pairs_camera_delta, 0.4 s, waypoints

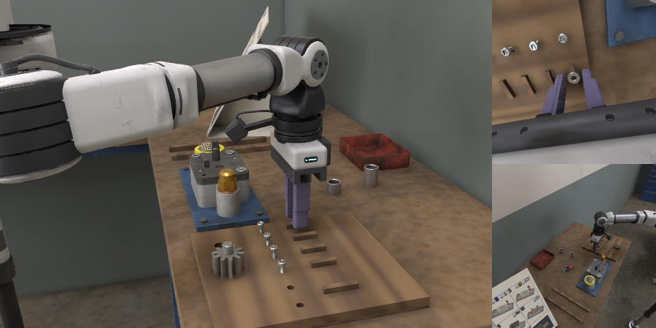R 74 74 763, 3 93 36, -23 -34 91, 25. Base. Camera 383, -3 -93 -36

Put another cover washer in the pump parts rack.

position x=-8 y=-63 z=-14 rotation rx=+0.2 ry=+6.5 rz=+2.4 | base forward=+0 left=+0 turn_left=+0.0
